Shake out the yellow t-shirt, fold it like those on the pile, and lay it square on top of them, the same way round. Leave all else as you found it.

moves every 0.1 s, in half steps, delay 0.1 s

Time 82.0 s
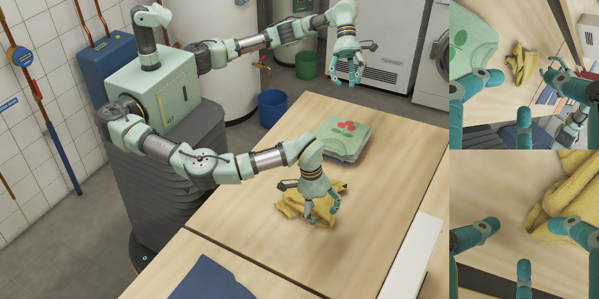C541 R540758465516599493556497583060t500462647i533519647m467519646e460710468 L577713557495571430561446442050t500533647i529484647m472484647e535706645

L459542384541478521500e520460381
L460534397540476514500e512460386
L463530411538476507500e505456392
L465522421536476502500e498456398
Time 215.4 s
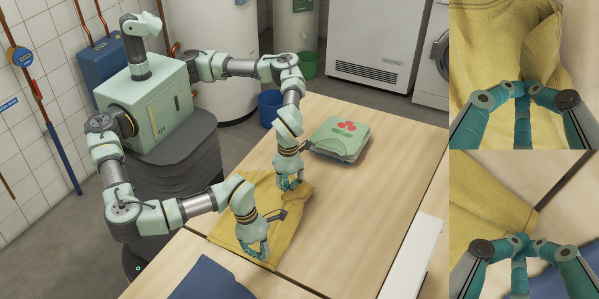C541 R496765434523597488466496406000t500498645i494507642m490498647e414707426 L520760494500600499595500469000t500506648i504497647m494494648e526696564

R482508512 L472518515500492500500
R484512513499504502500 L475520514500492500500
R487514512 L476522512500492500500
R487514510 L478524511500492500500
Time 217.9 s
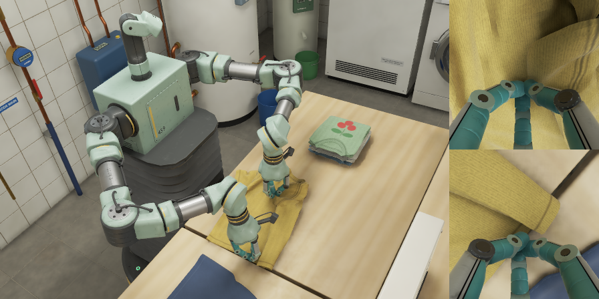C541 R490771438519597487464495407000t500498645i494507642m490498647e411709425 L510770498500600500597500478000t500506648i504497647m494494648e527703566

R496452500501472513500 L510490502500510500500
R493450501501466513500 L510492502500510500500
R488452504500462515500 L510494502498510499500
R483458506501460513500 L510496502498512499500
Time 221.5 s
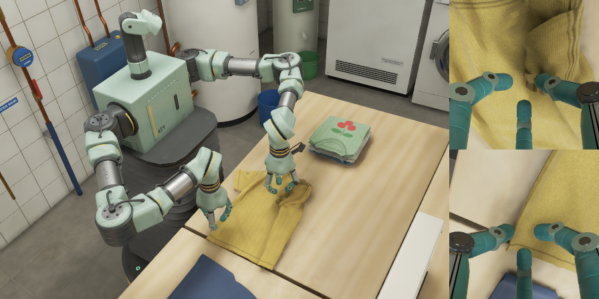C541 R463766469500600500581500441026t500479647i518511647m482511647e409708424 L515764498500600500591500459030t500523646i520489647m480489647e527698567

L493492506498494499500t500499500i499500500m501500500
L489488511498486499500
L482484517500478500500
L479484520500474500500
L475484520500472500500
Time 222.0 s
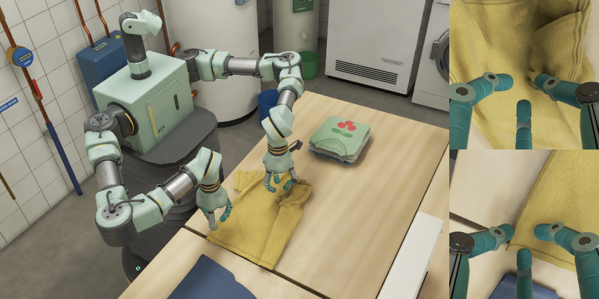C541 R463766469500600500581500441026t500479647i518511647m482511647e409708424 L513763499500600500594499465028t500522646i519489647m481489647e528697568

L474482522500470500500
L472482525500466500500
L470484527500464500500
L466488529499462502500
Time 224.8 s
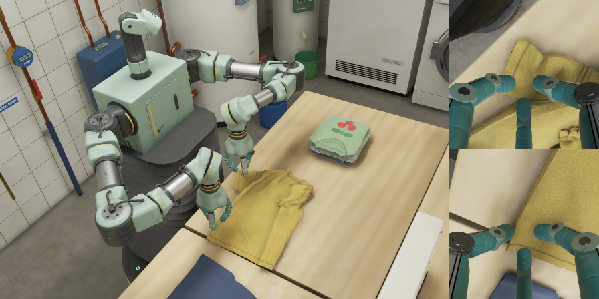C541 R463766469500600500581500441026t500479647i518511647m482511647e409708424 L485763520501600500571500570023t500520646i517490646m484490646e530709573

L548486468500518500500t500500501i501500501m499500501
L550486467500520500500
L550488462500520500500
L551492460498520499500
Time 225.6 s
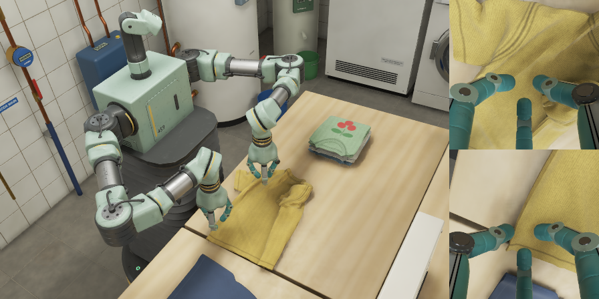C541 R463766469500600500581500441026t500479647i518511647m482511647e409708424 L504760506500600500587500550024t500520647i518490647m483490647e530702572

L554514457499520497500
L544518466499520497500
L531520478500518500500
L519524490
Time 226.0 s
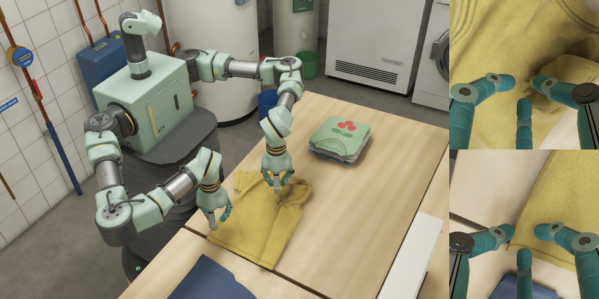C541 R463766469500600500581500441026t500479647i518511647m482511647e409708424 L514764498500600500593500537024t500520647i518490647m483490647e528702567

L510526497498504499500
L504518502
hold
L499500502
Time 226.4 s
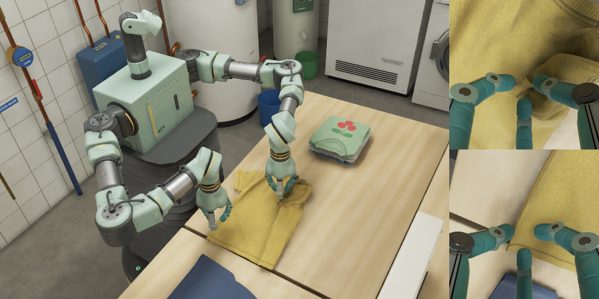C541 R463766469500600500581500441026t500479647i518511647m482511647e409708424 L515767497500600500594500535024t500520647i518490647m483490647e528704567

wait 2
L501502503
L502508505
L504514506
L504516506
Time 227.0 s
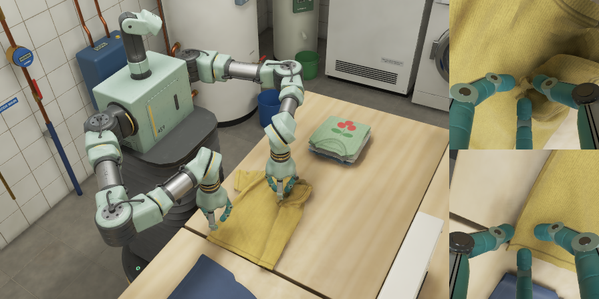C541 R463766469500600500581500441026t500479647i518511647m482511647e409708424 L515768497500600500594500535024t500520647i518490647m483490647e528705567

L504516506
L504514506
hold
L501502503
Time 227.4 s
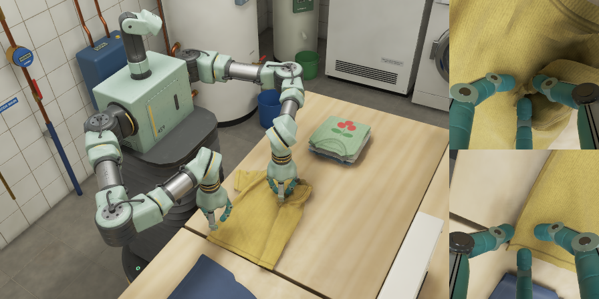C541 R463766469500600500581500441026t500479647i518511647m482511647e409708424 L516772498500600500594500535024t500520647i518490647m483490647e528707567

hold
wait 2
Lt500494500i495502500m505503500
hold
Lt500494500i495503500m505503500
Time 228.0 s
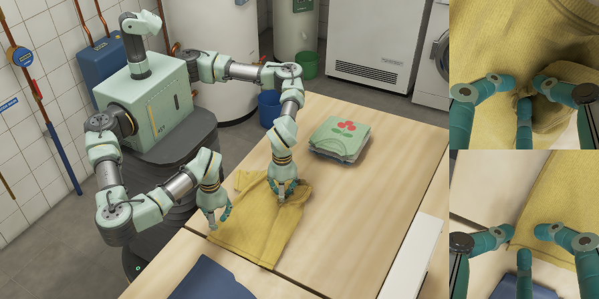C541 R463766469500600500581500441026t500479647i518511647m482511647e409708424 L517772498500600500594500535022t500518647i517490647m484491647e528707567

Lt500494500i495503500m505503500
Lt500494500i495503500m505503500
Lt500494500i495503500m506503500
Lt500494499i495503499m506503499
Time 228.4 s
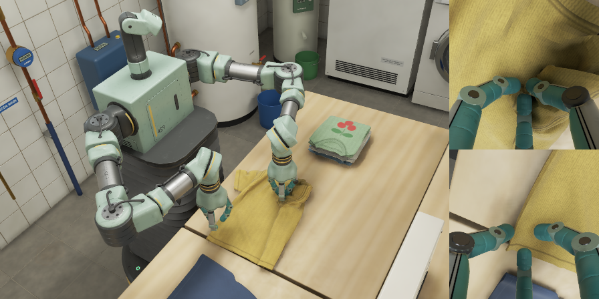C541 R463766469500600500581500441026t500479647i518511647m482511647e409708424 L517772498500600500594500535007t500510647i511494647m489494647e528707567

Lt500494500i495503500m507504499
Lt500493499i495503499m505503498
Lt500497498i494503499m503502498
Li494504499
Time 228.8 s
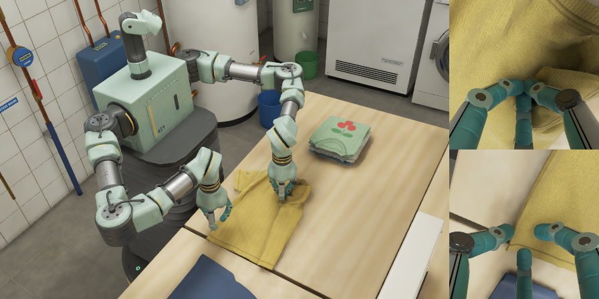C541 R463766469500600500581500441026t500479647i518511647m482511647e409708424 L517772498500600500594500535001t500507649i507496648m491494649e528707567

Lt500492496i495503497m509507495
Lt500488495i492505494m513509493
Li491505493m514509493
hold
hold
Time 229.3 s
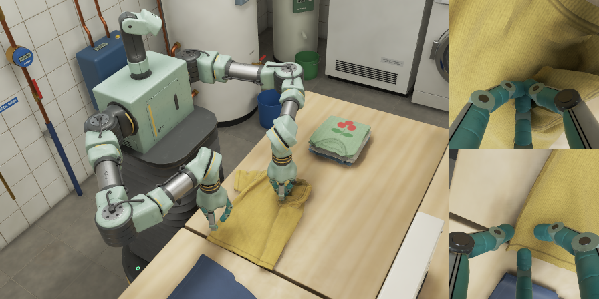C541 R463766469500600500581500441026t500479647i518511647m482511647e409708424 L517772498500600500594500535000t500507648i503496647m492494649e528707567

L497492503m513509492
L496486505
L495480507
L494478509
L493476512
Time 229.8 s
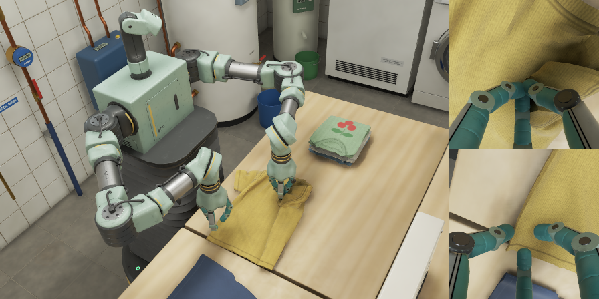C541 R463766469500600500581500441026t500479647i518511647m482511647e409708424 L516770498500600500594500535000t500506648i503496646m492493649e528706568

L492476514
L491474516
L491474516
L490476515
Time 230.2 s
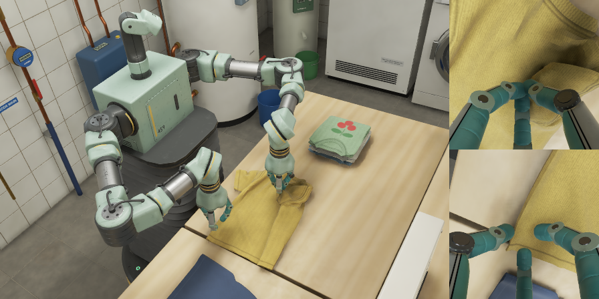C541 R463766469500600500581500441026t500479647i518511647m482511647e409708424 L515766501500600499594500535000t500506648i503496646m492493649e529704569

L487478516
L487482516
L489484517
L489488517
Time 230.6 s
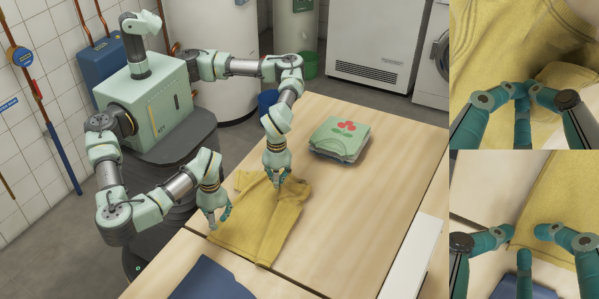C541 R463766469500600500581500441026t500479647i518511647m482511647e409708424 L513763503501600499594500535000t500507648i503496646m492493649e530701571

L490490515
L492494510
hold
L497498503
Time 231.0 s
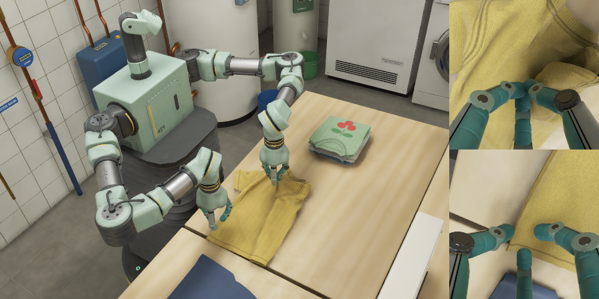C541 R463766469500600500581500441026t500479647i518511647m482511647e409708424 L511762505500600499594500535000t500506648i503496646m492494649e530701573

hold
hold
hold
L499498502
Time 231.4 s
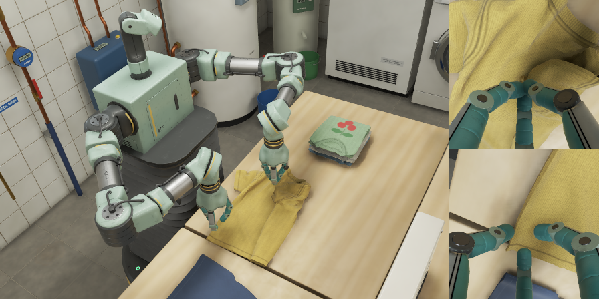C541 R463766469500600500581500441026t500479647i518511647m482511647e409708424 L511762505500600500594500535000t500506648i504496647m492496648e530701573

hold
Lt500494497i497504498m508504496
hold
hold
Li496505497
hold
hold
Lt500494496
Lm509505495
Lt500493496i495505497m510505495
Lt500491495i492506495m512506493
Lt500490495m512506493
hold
Li492507495m512506493
hold
hold
Li492506495
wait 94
R501492503500502500500 L490496509500496500500
R506484502500504500500 L481496516500492500500t500496497i497504497m507503495
R513478501 L470494520500488500500t500506498i507498499m497497497
R518474503498506499500 L467496523500484500500t500512498i514494500m490493498
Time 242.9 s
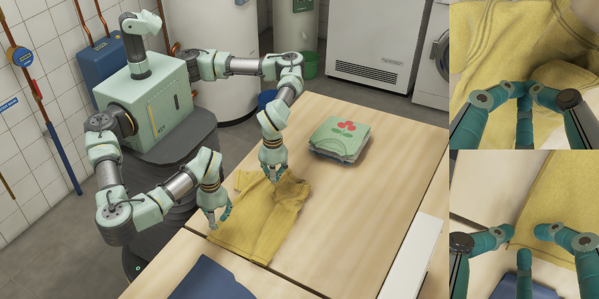C541 R463765469500600500580500440026t500479647i518511647m482511647e409707424 L510762506500600500593500537000t500507648i504496646m492497648e530701573

R522472505500506500500 L463496526500482500500t500513500i514493501m489493500
R527470509500508500500 L461496527500480500500
R535472510500508500500 L458496528500478500500
R542476513500508500500 L457498526500478500500t500502500
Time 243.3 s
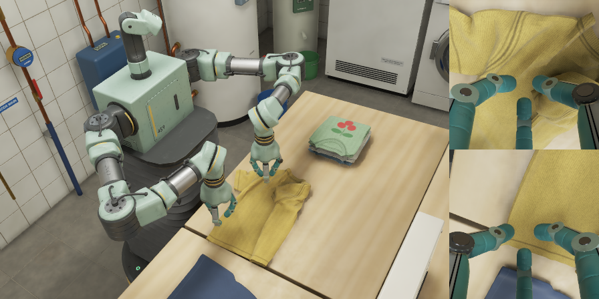C541 R467760469500600500578500437026t500479647i518511647m482511647e413704425 L504761510501600500588500547024t500520647i517490646m483490647e531702575

R548482515498508499500 L460498525500476500500
R552486521498508499500 L460498523500476500500
R562490528499512497500 L460498525499476502500
R575494533502516496500e566506533 L458500528499480502500
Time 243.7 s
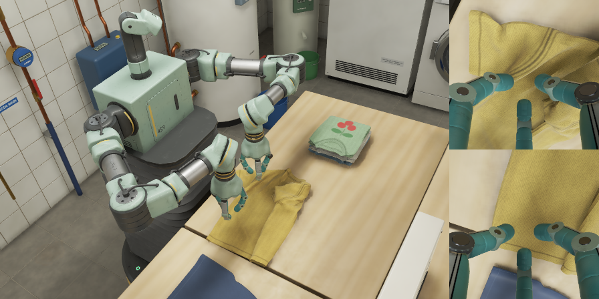C541 R476757471500600500574500433026t500479647i518511647m482511647e420700429 L497761514501600500580499559028t500522647i519489647m481489647e531704575

R594496540502520496500e583508547 L458502528500482500500
R610498547500520496500e594508560 L458506528502484501500
R618498550500520496500e599506570 L458510528502486501500
R616502549500520496500 L463514528500488500500
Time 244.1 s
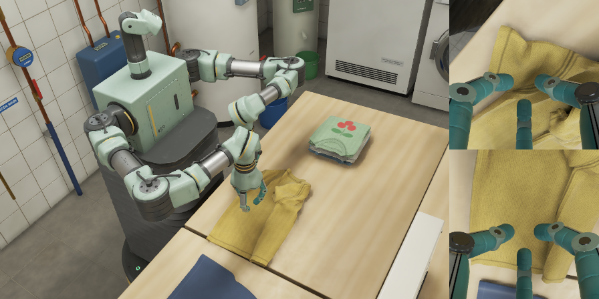C541 R492757478501600500566499425026t500479647i518511647m482511647e434700437 L489762519501600500573500569028t500522647i519489647m481489647e531706575

R608502553500520496500 L466514525500488500500
R598500555499518493500 L471514523500488500500
R583498551499518493500 L479514515500488500500
R571498544500516494500 L485516509500490500500
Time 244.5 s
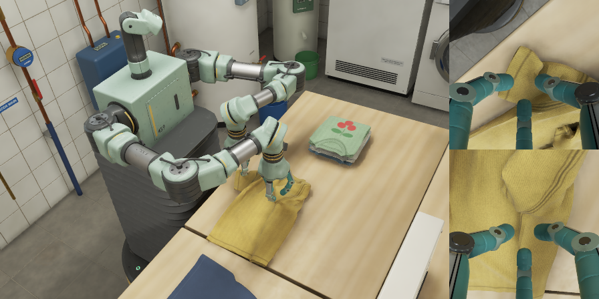C541 R512757487503600500557498418026t500479647i518511647m482511647e450700451 L483765523501600500567500574028t500522647i519489647m481489647e531710574

R557504536500514496500 L490516504
R549512533502512496500 L493514501500496500500
R539518531502510496500 L496512500
R532520528501510498500 L497512503500498500500
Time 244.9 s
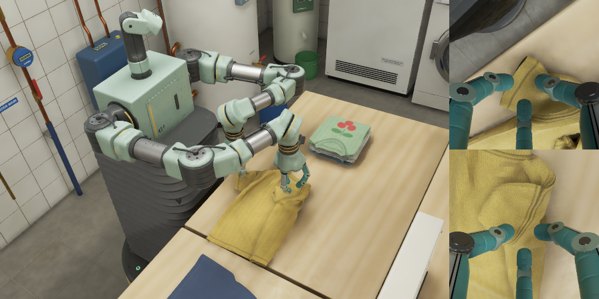C541 R524758494505600499549497413026t500479647i518511647m482511647e459701462 L481768525501600500563500577028t500522647i519489647m481489647e530713574

R526520526499508497500 L497512501500498500500
R521518524499508497500 L498510499
R513512516
R504504506
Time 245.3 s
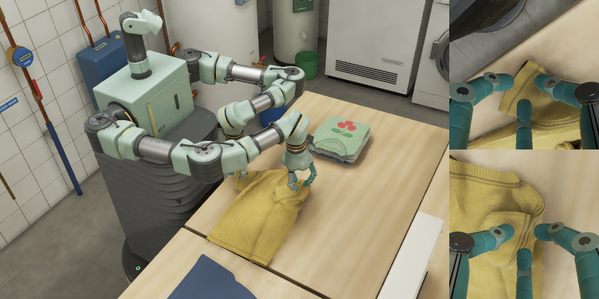C541 R530763499506600499544497410026t500479647i518511647m482511647e463703468 L481770525500600500562500578028t500522647i519489647m481489647e530715574

hold
hold
hold
L497498501
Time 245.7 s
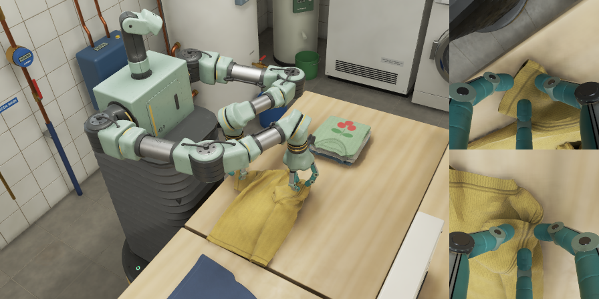C541 R531763500507600499543496410026t500479647i518511647m482511647e464704469 L481771525500600500562500578028t500522647i519489647m481489647e530715574

hold
R496496498 L496498500
L496498498
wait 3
R496504498 L497500501
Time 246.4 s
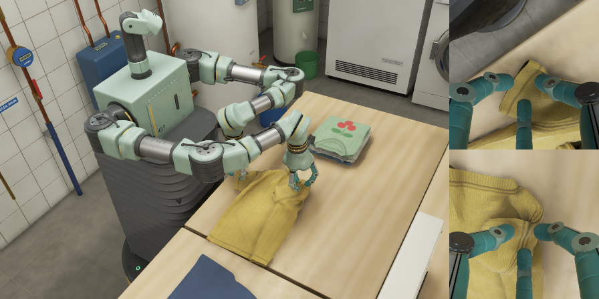C541 R531763500507600499543496410026t500479647i518511647m482511647e464704469 L481771524501600500562500578028t500522647i519489647m481489647e530716574

R496510498 L498502499
R498518499 L498504499
R497520501 L500506500
R497522501 L499506502
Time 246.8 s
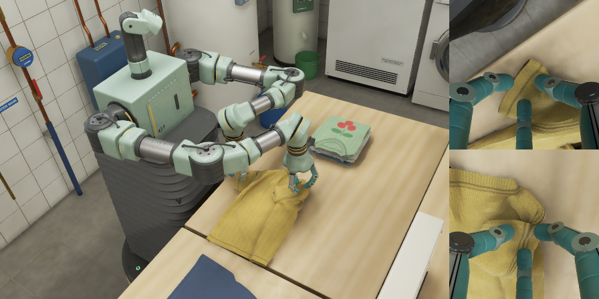C541 R531766500507600499543496410026t500479647i518511647m482511647e464705469 L481772524501600500562500578028t500522647i519489647m481489647e530716574

R498522499 L499506502
R498520499 L498506499
R498516499 L498504499
R498508499 L498502499
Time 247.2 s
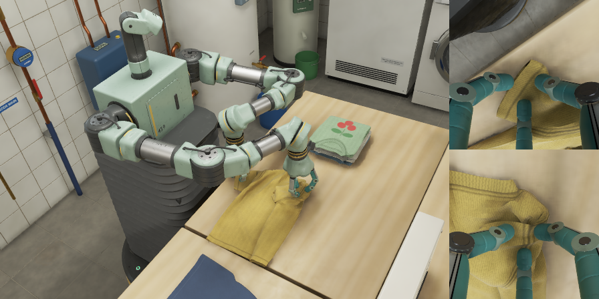C541 R531770500507600499543496410026t500479647i518511647m482511647e464708469 L481773524500600500562500578028t500522647i519489647m481489647e530717574

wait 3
R496498500
L497500501
L498502499
L498504499
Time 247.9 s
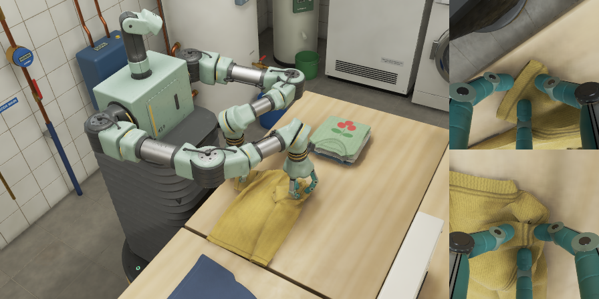C541 R531771500507600499543496410026t500479647i518511646m482511647e464709469 L481774524501600500562500578028t500522647i519489647m481489647e530717574

L498504499
L497504501
hold
hold
Lm499499500
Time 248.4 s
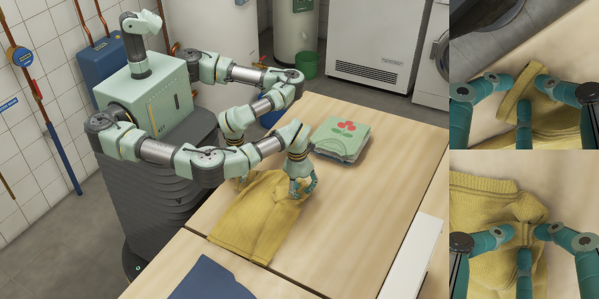C541 R531771499507600499543496410026t500479647i518511646m482511647e464709469 L482774524501600500562500578028t500522646i519489647m481489646e530718574

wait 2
Lt500496500i496502500m503502500
hold
Lt500496500i496503500
Lt500496501i495503500m503502501
Lt500496501i495503500m503502501
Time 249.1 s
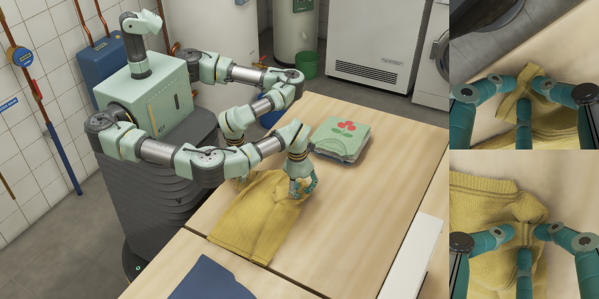C541 R531771500507600499543496410026t500479647i518511646m482511647e464709469 L482774524501600500562500578020t500518646i516491647m484490646e530718574

L497500501t500496501i495503500m503502501
L497502501t500495500i495503500m504503500
Lt500495500i495503500m505503500
Lt500495500i495503500m505503500
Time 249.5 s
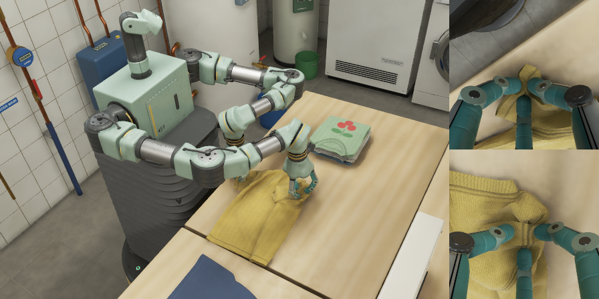C541 R531771500507600499543496410026t500479647i518511646m482511647e464709469 L482774524501600500562500578010t500512647i510494647m487492647e530718574

Lt500495500i494503499m505503500
Lt500499500i493504499m505503500
Li494503498m502501499
L497504501t500494497i492505495m507504496
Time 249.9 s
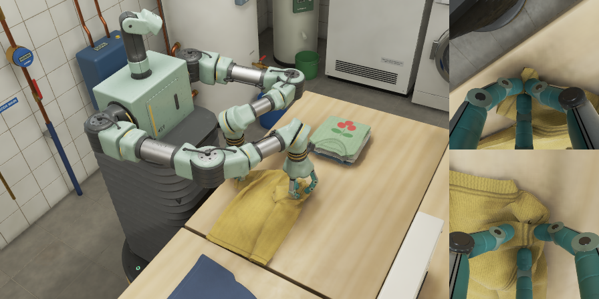C541 R531771500507600499543496410026t500479647i518511646m482511647e464709469 L482774524501600499562500578005t500510648i508495649m490494648e530717574

L497504501t500489495i488507492m511506493
Lt500488494i485508490m513507492
Li486509491
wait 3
Rt500505500i496498500m504497500
hold
Rt500505500i496498500m504497500
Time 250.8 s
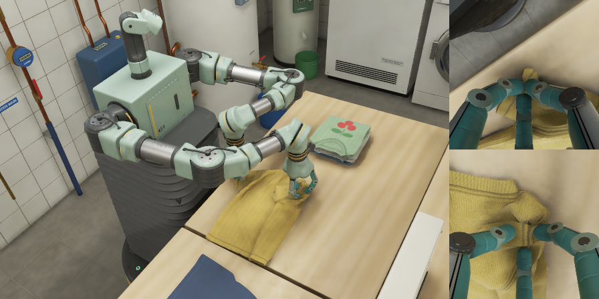C541 R531771500507600499543496410022t500481647i517510647m484509647e464709469 L482774524501600500562500578003t500509647i507495648m491494647e530718574

Rt500505500i496497500m505497500
Rt500505500i496497500m505498500
Rt500505500i496497500m505497500
Rt500505500i495497500m505497500
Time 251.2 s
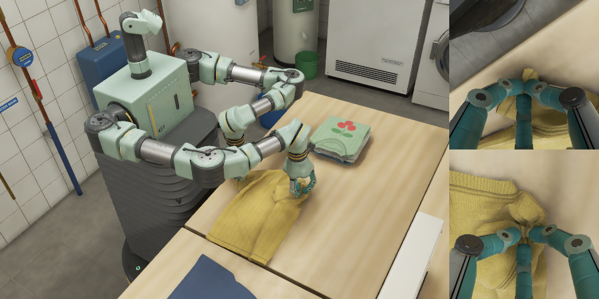C541 R531771500507600499543496410010t500488647i512507647m489506647e464709469 L482774524501600500562500578003t500509647i507495648m491494647e530718574

Rt500505500i495497500m505497500
Rt500505500i495497500m506497500
Rt500506500i494497500m507496499
Rt500507499i493497499m508495498
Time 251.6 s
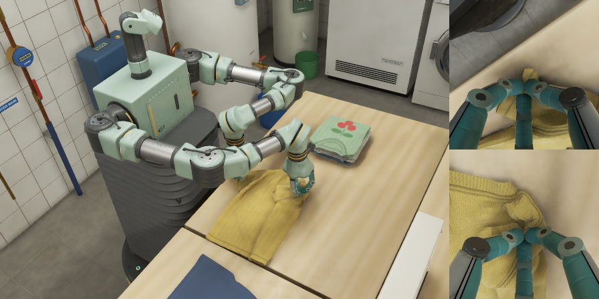C541 R531771500507600499543496410003t500491648i509505648m492505649e464709469 L482774524501600500562500578003t500509647i507495648m491494647e530718574

Rt500503498i492496498m504497497
Rt500507496i492496496m509494495
Rt500511495i488493493m513492493
Rt500515493i485491490m517490490
hold
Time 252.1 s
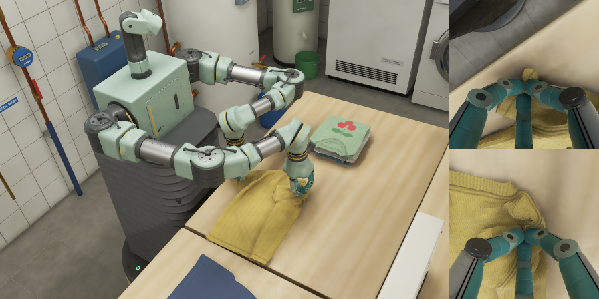C541 R531771500507600499543496410001t500492648i507504649m492505649e464709469 L482774524501600500562500578003t500509647i507495648m491494647e530718574

hold
hold
hold
Rm516489490
hold
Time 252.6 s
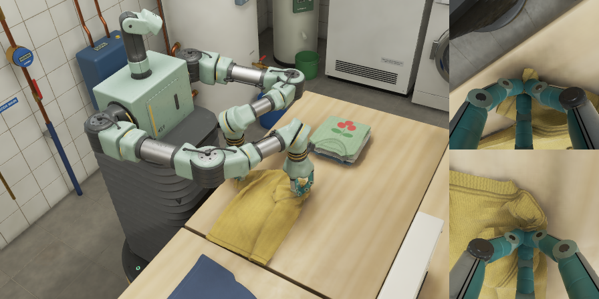C541 R531771500507600499543496410000t500494648i504503647m494505649e464709469 L482774524501600500562500578003t500509647i507495648m491494647e530718574

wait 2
R498490499
R499484497501500498500
R499476497
R499472497e498494499
